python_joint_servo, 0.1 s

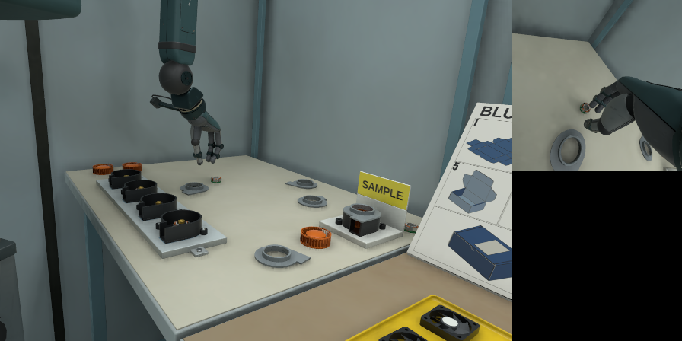R joints 18 69 114 -40 0, 503 -129 72, 0 0 -100, 95 -31 0, 23, tips 15 28 125, 24 66 126, 7 66 125. Torso joints 916. Base. Camera -354 -562 286, 92 31 -24, 33 -94 5
arm.servo_j([0.316, 1.202, 1.997, -0.707, 0.000])
arm.gripper.move(0.023)
arm.move_thumb(0.015, 0.028, 0.125)
arm.move_index(0.024, 0.066, 0.126)
arm.move_middle(0.007, 0.066, 0.125)
torso.move(0.916)
base.move(0.000, 0.000, 0.000)

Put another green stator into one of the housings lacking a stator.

arm.servo_j([0.316, 1.252, 1.873, -0.635, -0.001])
arm.move_thumb(0.015, 0.027, 0.125)
arm.move_index(0.024, 0.067, 0.126)
arm.move_middle(0.007, 0.066, 0.126)
